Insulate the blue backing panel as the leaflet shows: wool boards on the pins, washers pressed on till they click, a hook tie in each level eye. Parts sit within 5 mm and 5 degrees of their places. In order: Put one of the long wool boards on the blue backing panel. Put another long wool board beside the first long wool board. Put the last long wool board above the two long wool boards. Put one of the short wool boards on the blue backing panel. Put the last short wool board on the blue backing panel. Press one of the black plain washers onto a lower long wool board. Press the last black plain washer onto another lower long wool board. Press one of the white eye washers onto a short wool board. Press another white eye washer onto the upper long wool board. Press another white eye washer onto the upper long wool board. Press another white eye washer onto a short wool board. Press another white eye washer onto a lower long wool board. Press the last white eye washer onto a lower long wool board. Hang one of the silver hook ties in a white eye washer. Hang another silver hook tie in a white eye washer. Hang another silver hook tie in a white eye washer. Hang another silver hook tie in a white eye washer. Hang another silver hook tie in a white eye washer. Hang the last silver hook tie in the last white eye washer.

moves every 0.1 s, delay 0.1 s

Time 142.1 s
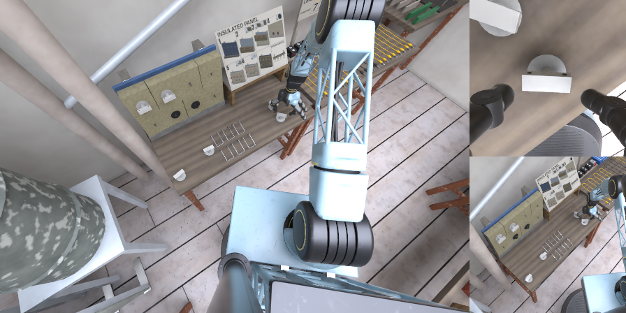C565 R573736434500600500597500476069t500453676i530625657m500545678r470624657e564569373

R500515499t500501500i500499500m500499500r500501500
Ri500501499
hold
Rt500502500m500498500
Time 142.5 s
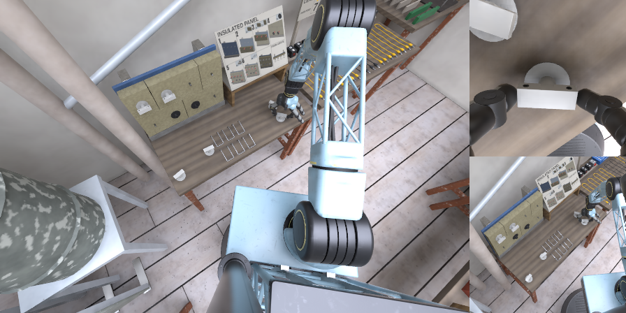C565 R573743434500600500597500476061t500456676i530623658m500541678r470624658e565574375

Rt500505500m500495500
hold
Rt500505500m500495500
Ri500499501m500494499r500501499
Rt500511498i500494505m500482496r500498502
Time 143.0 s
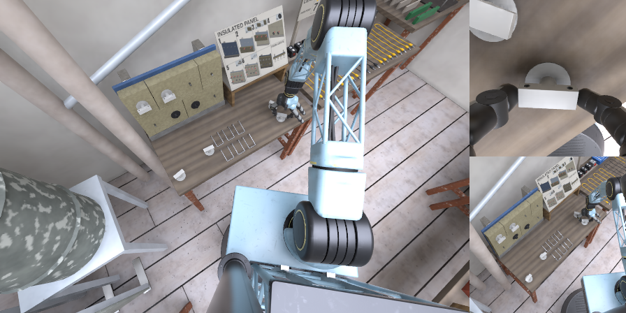C565 R573743434500600500597500476057t500459676i530625657m500539678r470623658e564574375

Rt500519495i500493506m500470491r500494505
Rt500521494i500493506m500468490r500491507
Rt500523494i500492506m500467490r500491507
Ri500492506r500493505
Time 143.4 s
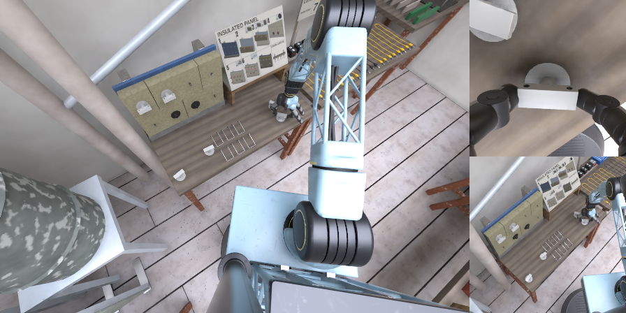C565 R573743434500600500597500476054t500460675i530619662m500537677r470616664e564574375

Ri500492506
Ri500492505r500499500
Ri500492505r500501499
Ri500492505
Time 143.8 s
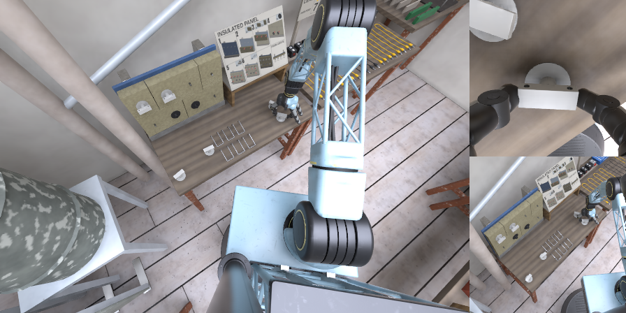C565 R573743434500600500597500476054t500460675i530610669m500537678r470606672e564574375

R499493500i500492505
R499480500501500501500
R495469499503498502500
R488464495507496504500
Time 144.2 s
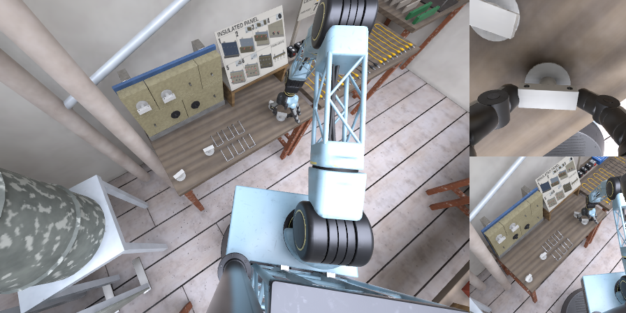C565 R572740434500600501597500476054t500460675i530600674m500537678r470603673e565572374

R479464494511493506500
R471466492514492508500
R465471490515491509500
R460476489515491509500
